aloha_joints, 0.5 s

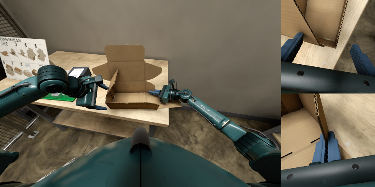R joints 30 36 -44 87 -68 35 -74, 539 -68 27, 41 88 -25, 91 -41 4, 2. L joints 51 63 -50 136 68 -77 153, 398 169 130, 41 -33 -85, -90 -2 -43, 90. Torso joints 342. Base. Head 0 47. Camera 108 0 470, 68 0 -73, 0 -100 0
[0.895, 1.092, -0.866, 2.378, 1.179, -1.343, 2.667, 0.82, 0.531, 0.622, -0.771, 1.514, -1.182, 0.609, -1.283, 0.02, 0.342, 0.000, 0.000, 0.000, -0.001, 0.819]

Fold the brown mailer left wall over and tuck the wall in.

[0.999, 0.821, -1.013, 2.263, 0.975, -1.574, 2.775, 0.82, 0.512, 0.606, -0.761, 1.503, -1.175, 0.603, -1.321, 0.00, 0.341, 0.000, 0.000, 0.000, 0.000, 0.816]
